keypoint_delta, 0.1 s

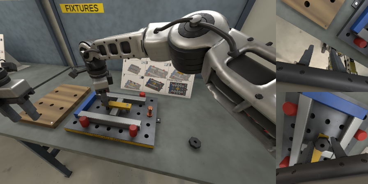R -145 303 346, 0 100 0, -36 0 93, 47. L -354 261 214, 0 100 0, 99 0 12, 46. Base. Head -6 37. Camera 392, 0 61 80, 100 0 0

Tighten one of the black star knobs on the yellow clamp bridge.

R500500500526501519474501483 L500500500 B500500500
